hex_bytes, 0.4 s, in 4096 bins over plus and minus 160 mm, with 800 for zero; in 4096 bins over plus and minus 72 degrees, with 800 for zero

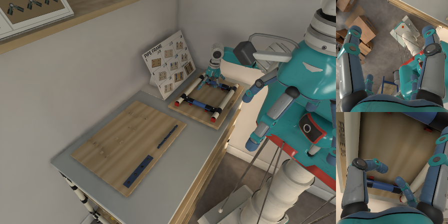R 255 704 949, 1 100 0, -51 0 86, 23, tips 0 -19 111, 94 0 111, 0 17 111, -97 0 108. L 180 224 206, 0 100 0, -54 0 84, 126, tips 0 73 123, 73 0 123, 0 -73 123, -73 0 123. Base. Camera 1616, 0 70 72, 100 0 0

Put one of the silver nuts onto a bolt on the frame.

DA57E97BE802803360F588008217E97F78008148007D47DF809800815800800800800800800000800800800800800800800800800800800800800800800
